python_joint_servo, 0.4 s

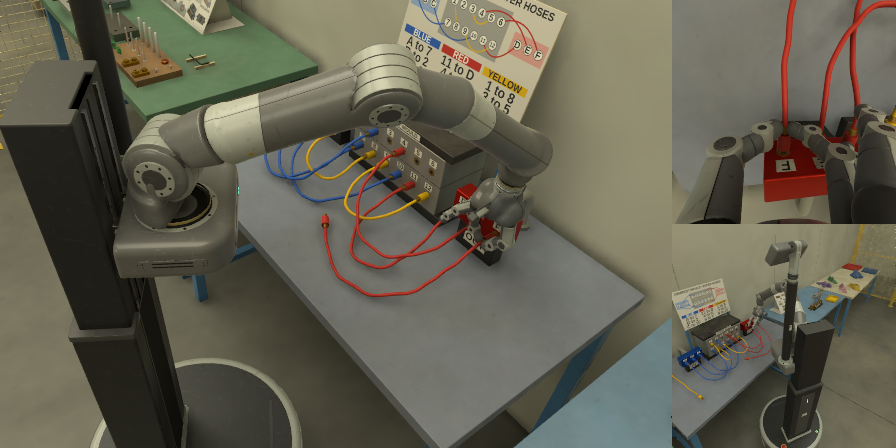R joints 15 59 31 76 -39 61 -119, 713 88 123, -2 15 -99, -50 85 14, 4, tips 0 -13 175, 30 99 175, 0 14 176, -30 95 176. Torso joints 866. Base. Camera 228 -830 1026, 11 73 -67, 99 -10 5
arm.servo_j([0.255, 1.029, 0.544, 1.334, -0.687, 1.059, -2.075])
arm.gripper.move(0.004)
arm.move_thumb(0.000, -0.013, 0.175)
arm.move_index(0.030, 0.099, 0.175)
arm.move_middle(0.000, 0.014, 0.176)
arm.move_ring(-0.030, 0.095, 0.176)
torso.move(0.866)
base.move(0.000, 0.000, 0.000)

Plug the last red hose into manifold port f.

arm.servo_j([0.253, 1.043, 0.559, 1.310, -0.686, 1.046, -2.096])
arm.gripper.move(0.000)
arm.move_thumb(0.000, 0.012, 0.161)
arm.move_middle(0.000, -0.023, 0.155)
arm.move_ring(-0.030, 0.094, 0.176)
